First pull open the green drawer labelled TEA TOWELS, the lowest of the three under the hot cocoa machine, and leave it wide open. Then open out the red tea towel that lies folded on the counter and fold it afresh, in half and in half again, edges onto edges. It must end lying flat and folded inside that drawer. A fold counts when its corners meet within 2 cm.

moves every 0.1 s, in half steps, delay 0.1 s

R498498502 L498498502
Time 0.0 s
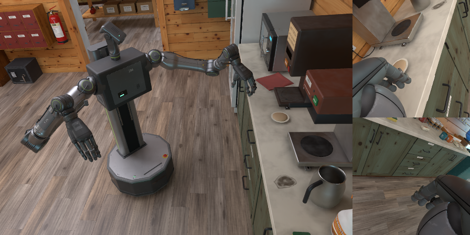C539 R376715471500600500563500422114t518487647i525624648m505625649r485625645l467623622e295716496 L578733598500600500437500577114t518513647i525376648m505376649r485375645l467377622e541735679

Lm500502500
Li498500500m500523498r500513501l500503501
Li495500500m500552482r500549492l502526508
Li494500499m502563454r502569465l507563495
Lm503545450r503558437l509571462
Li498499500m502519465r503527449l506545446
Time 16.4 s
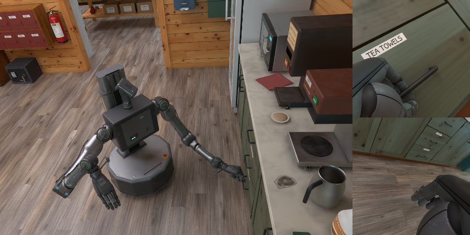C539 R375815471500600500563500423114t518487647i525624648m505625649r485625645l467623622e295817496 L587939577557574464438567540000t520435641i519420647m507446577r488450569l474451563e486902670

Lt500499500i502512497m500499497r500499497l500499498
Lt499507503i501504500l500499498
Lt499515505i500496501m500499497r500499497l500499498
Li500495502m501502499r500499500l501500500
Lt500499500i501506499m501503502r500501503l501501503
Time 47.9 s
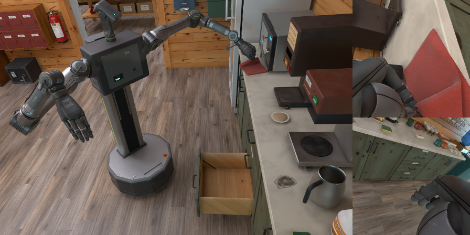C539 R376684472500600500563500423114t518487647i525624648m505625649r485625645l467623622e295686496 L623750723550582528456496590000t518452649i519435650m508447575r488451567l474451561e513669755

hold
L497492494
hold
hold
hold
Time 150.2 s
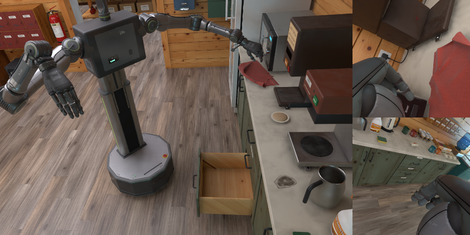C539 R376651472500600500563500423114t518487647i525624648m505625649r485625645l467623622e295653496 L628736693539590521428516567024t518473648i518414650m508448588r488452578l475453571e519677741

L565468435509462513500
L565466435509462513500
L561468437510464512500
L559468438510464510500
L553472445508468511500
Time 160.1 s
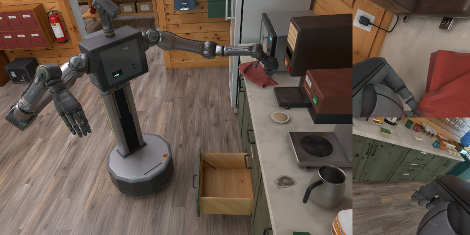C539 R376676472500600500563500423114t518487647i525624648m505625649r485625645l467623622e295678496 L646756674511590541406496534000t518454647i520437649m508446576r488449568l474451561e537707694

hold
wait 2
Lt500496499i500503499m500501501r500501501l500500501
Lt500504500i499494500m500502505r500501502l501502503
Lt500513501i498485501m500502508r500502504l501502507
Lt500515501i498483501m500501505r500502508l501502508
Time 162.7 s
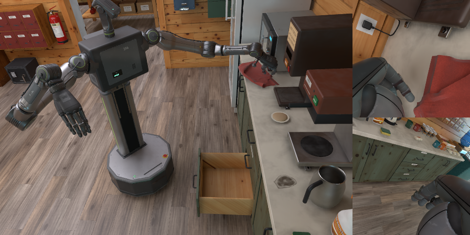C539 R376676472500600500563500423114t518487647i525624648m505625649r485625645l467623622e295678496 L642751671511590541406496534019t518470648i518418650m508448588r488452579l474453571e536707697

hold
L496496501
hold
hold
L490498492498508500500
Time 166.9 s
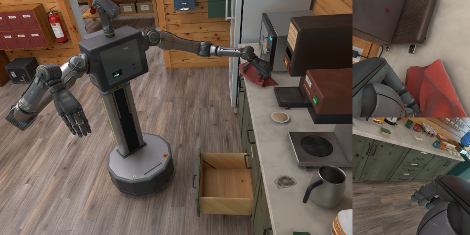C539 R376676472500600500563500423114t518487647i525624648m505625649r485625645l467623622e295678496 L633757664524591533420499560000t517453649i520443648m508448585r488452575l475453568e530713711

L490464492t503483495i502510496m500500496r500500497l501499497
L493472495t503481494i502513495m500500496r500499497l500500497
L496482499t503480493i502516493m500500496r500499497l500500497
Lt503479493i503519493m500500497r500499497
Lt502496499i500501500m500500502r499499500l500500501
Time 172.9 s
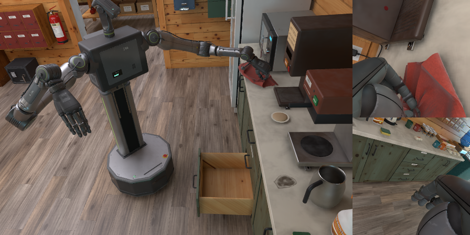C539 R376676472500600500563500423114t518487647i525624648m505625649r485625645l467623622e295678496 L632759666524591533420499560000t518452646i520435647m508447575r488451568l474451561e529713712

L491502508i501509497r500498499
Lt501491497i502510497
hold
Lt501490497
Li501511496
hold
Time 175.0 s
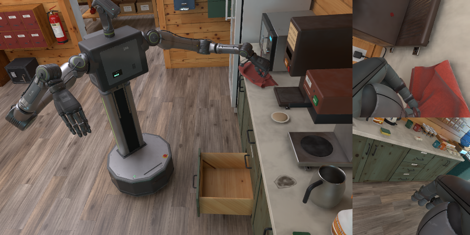C539 R376676472500600500563500423114t518487647i525624648m505625649r485625645l467623622e295678496 L630751664524591533420499560000t518452648i520435650m507448586r488452576l475453568e530710715

Lt500498500m500500503
Lt501491497i501509497m500500499r500500499l500500499
Lt501490496i501510496m500500496r500500496l501500497
Lt501495498i501505498
Lm500500496r500500496l501499497
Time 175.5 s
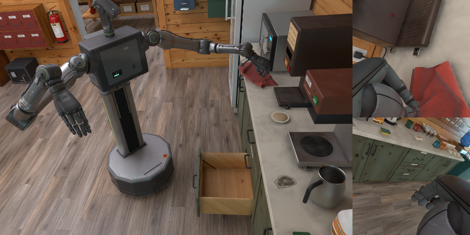C539 R376676472500600500563500423114t518487647i525624648m505625649r485625645l467623622e295678496 L630751664524591533420499560000t518450648i519437649m507448585r488452575l475453568e530710715

L498498502500502500500t501497499i501503499l500500498
L501498504500506498500t500510501i499490501m500500501r500500501l500500501
L502496508502512498500t500526501i498475501m500500504
L504496511502514498500t501529501i499471501m500500505r500500502
L505496513502516498500t500527499i499481499m500500503r500500502l500500502
L505498513501516496500t500515499i500487499r500500503l500500502
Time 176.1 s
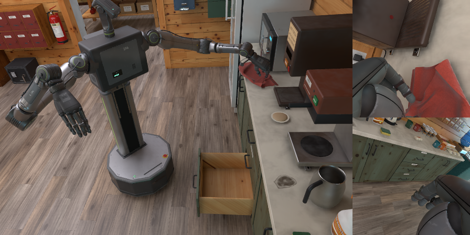C539 R376676472500600500563500423114t518487647i525624648m505625649r485625645l467623622e295678496 L630751665526591533423499564028t518476649i519411651m507448588r488452576l475453568e530709716

L504498511501516496500i499493499l500500502
L504498511501516496500t500502500l500500502
L504496511501518496500
L505496513502518498500
L505496513502518498500
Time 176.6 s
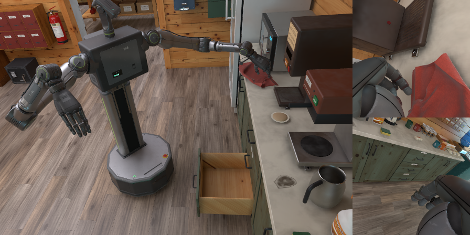C539 R376676472500600500563500423114t518487647i525624648m505625649r485625645l467623622e295678496 L632751667532590530431500572044t518487648i518402649m507448588r488452578l474453571e529707720

L504498511502516498500
L504498511499516496500
L504498511501516496500
L504496511501516496500
L504496511502516498500
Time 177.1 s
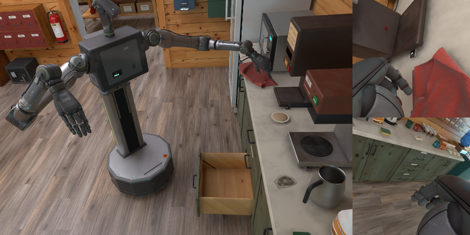C539 R376676472500600500563500423114t518487647i525624648m505625649r485625645l467623622e295678496 L634751669537589527439501580044t518487648i518402649m507448588r488452578l474453571e529706722

L504496509500514498500
L502496508500510498500
hold
hold
hold
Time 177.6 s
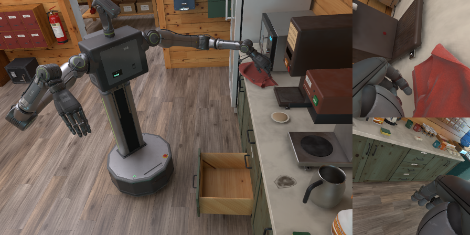C539 R376676472500600500563500423114t518487647i525624648m505625649r485625645l467623622e295678496 L635751670540588525446501584044t518487648i518402649m507448588r488452578l474453571e528705723

L498498500
hold
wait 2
L496512503
L494528503
L494536503
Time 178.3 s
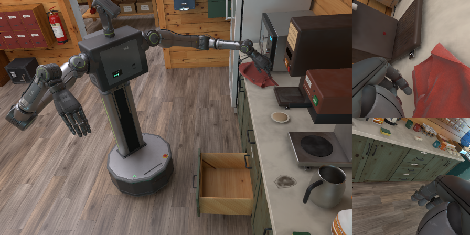C539 R376676472500600500563500423114t518487647i525624648m505625649r485625645l467623622e295678496 L635753671540588524446501584044t518487648i518402649m507448588r488452578l474453571e528706723

L494534503
L496528503
L496522501
L496514501
hold
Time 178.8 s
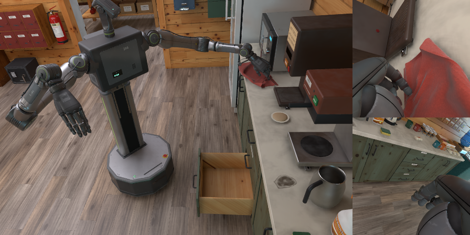C539 R376676472500600500563500423114t518487647i525624648m505625649r485625645l467623622e295678496 L634758671540588525446501584044t517487648i518402649m507448588r488452578l474453571e527709722

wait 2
L498502502500500500500
hold
Lt502499500
hold
Lt502498500i500502500
Lt501495500i500505500
L497500505
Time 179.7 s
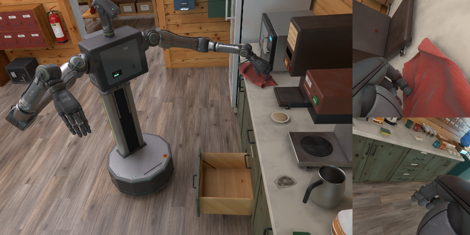C539 R376676472500600500563500423114t518487647i525624648m505625649r485625645l467623622e295678496 L634759671540588525446501584042t517486648i517404649m507448588r488452578l474453571e527709722

L495500507i500505500
L494500509t502495500i501506500
L494500509
L494500509t501496500i500506500
L492502510498500500500t501496500i500506500
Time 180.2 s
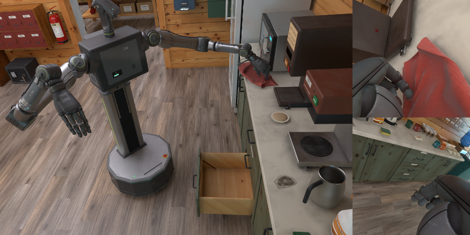C539 R376676472500600500563500423114t518487647i525624648m505625649r485625645l467623622e295678496 L633758672540588525446501584033t517481648i518411649m507448588r488452578l474453571e527709723

L492502510t501496500i500506500
L492502512t501496500i500506500
Lt501496500i500507500
L494502509t501496500i500507499
L494502509t501496500i500508499
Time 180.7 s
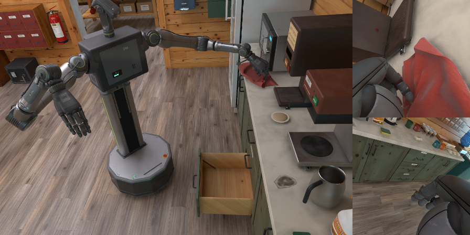C539 R376676472500600500563500423114t518487647i525624648m505625649r485625645l467623622e295678496 L633758673540588524446501584024t516475648i518418650m507448588r488452578l474453571e526708725

L492502512t502496500i501507500
L492502512498500498500t502496500
L492502512t502496500i501505500
L492502512t501496500i501508499
L494502509t501496500i501508499
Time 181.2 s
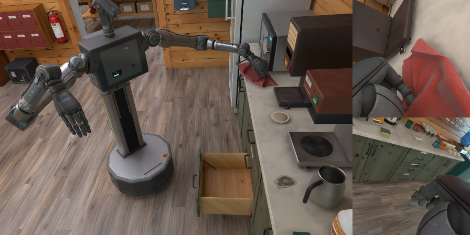C539 R376676472500600500563500423114t518487647i525624648m505625649r485625645l467623622e295678496 L632758675541588524446503584013t517468648i518425650m507448588r488452578l474453571e525707728

L494502509t501496501i500506500
L494502509i500505500
L492502512t501496500i501506500
L494504511t501495500i501506500
L494504511t501495500i501507500
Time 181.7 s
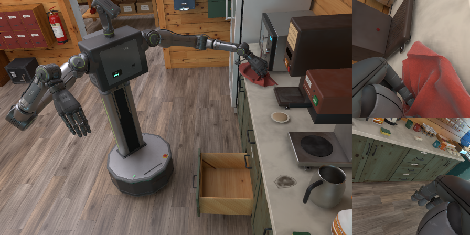C539 R376676472500600500563500423114t518487647i525624648m505625649r485625645l467623622e295678496 L631758676541588524446503584004t517462648i519432650m507448588r488452578l474453571e524706730

L492504512t500495500i501509499
L492504512t500495500i501509498
Lt501495500i501507498
Lt501495500
Lt501496500i500502500
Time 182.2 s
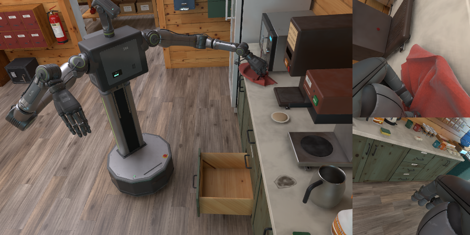C539 R376676472500600500563500423114t518487647i525624648m505625649r485625645l467623622e295678496 L630758677541588524446503584000t516455649i519437650m507448588r488452578l474453571e524706731

Lt502493498i502508498m500500499r500500499l501500499
Lt503487496i503515495m500500496r500500497l501500497
Lt503482493i503520492r500500496
Li503520492m500500496l501500497
Lm500500496r500500497l501500497
Lt503483494m500500496r500500497
Lm500500496r500500497l500500497
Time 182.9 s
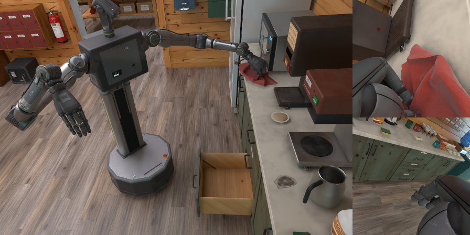C539 R376676472500600500563500423114t518487647i525624648m505625649r485625645l467623622e295678496 L630758677541588524446503584000t517455648i521437650m507448582r488452574l475453567e524706731

L496506503m500500496r500499497l500500497
L496504501r500499497
L497498496m500500497r500499497l500499497
L496490491m500499497r499499497
L497482482
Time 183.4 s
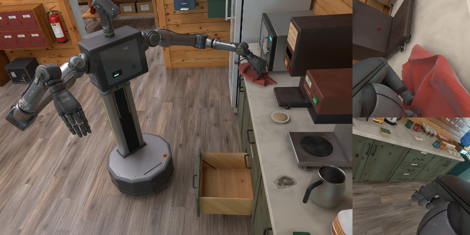C539 R376676472500600500563500423114t518487647i525624648m505625649r485625645l467623622e295678496 L630758677541588524446503584000t518455648i522438650m507448576r489451569l475452562e524706731

L497472476r499498499l500499499
L497466474t501488496i500515494r500498499
L497462474t500492497i499510496l500499499
L497464476l500499500
L498468478m500500501
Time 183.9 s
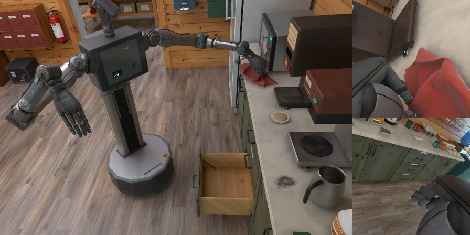C539 R376676472500600500563500423114t518487647i525624648m505625649r485625645l467623622e295678496 L630753673541588524446502584000t517455648i520438650m507447575r488449567l474451561e526704729

L499476484t502491498
hold
hold
hold
hold
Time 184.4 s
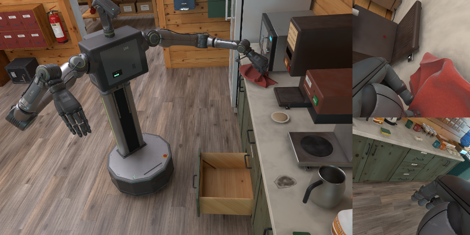C539 R376676472500600500563500423114t518487647i525624648m505625649r485625645l467623622e295678496 L630750670541588524446502584000t517455648i520437650m507447575r488449567l474450561e526703728

hold
hold
Lt501493498i501510497r500500501
Lt501494498i501508497m500500502l501501501
Lt501495499i501507498m500501503r500501503l501501502
Li501506498m500501504l501501503
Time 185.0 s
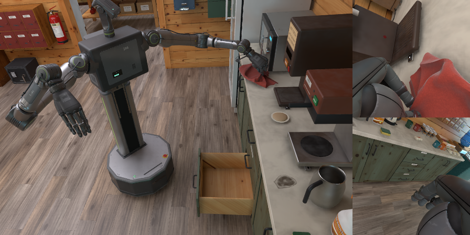C539 R376676472500600500563500423114t518487647i525624648m505625649r485625645l467623622e295678496 L630750670541588524446502584000t517457649i520440649m507447577r488450568l474451562e526703728

L496496501503500495500t501492498i501506498r500501503
L498494500507500493500m500500502
L498494500510500488500l500501501
L498492502510500486500
L498494502510500486500i501507498m500500501r500500501l501500501
